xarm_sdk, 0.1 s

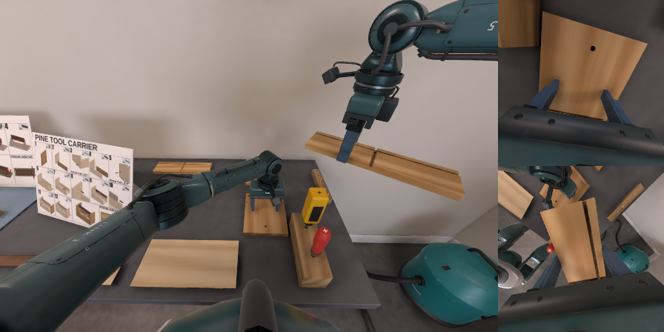R 454 -206 343, 0 0 -100, 82 -57 0, 75. L 530 -42 27, 0 0 -100, -1 100 0, 80. Base. Head 2 39. Camera 114 3 556, 78 3 -63, 4 -100 0
right.set_servo_cartesian([453.6, -205.6, 342.5, -179.9, -0.1, 55.5])
right.set_gripper_position(577)
left.set_servo_cartesian([530.0, -42.1, 26.9, -180.0, 0.2, -179.1])
left.set_gripper_position(615)
base.move(0.0, 0.0, 0.0)
head.move(2.0, 38.8)

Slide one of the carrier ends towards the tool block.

right.set_servo_cartesian([454.3, -205.8, 342.5, -179.8, 0.1, 55.5])
right.set_gripper_position(502)
left.set_servo_cartesian([526.0, -41.3, 20.9, -180.0, 0.1, -178.8])
left.set_gripper_position(618)
base.move(0.1, 0.1, 0.0)
